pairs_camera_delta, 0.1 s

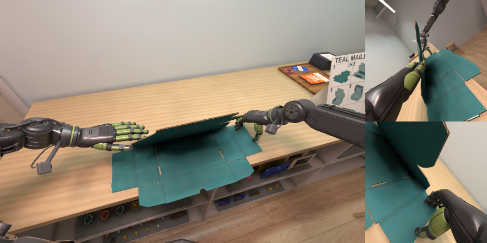R 264 50 667, -1 68 73, -64 -56 52, 66, tips 15 7 125, 21 87 125, 4 88 126, -12 87 122, -27 89 109. L -202 101 536, 35 56 75, -88 46 7, 30, tips 55 -103 75, 26 -143 96, 4 -153 102, -18 -145 97, -40 -123 85. Base. Head 12 46. Camera 1381, 0 -70 -72

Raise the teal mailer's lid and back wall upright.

R: position x=+0 y=+7 z=+5 rotation rx=+0.4 ry=-0.4 rz=+0.3 grip=-15 thumb thumb_x=+0 thumb_y=+6 thumb_z=+1 index index_x=+0 index_y=+0 index_z=+0 middle middle_x=+0 middle_y=+0 middle_z=+0 ring ring_x=+0 ring_y=-1 ring_z=+0 little little_x=+0 little_y=+0 little_z=+0 | L: position x=+4 y=+24 z=-5 rotation rx=-1.0 ry=-2.1 rz=+2.0 grip=+1 thumb thumb_x=+0 thumb_y=+0 thumb_z=+0 index index_x=+1 index_y=-1 index_z=+0 middle middle_x=+0 middle_y=+0 middle_z=+1 ring ring_x=+0 ring_y=-1 ring_z=+0 little little_x=+0 little_y=+0 little_z=+0 | base forward=+0 left=+0 turn_left=+0.0 | head pan=-0.1 tilt=+0.0
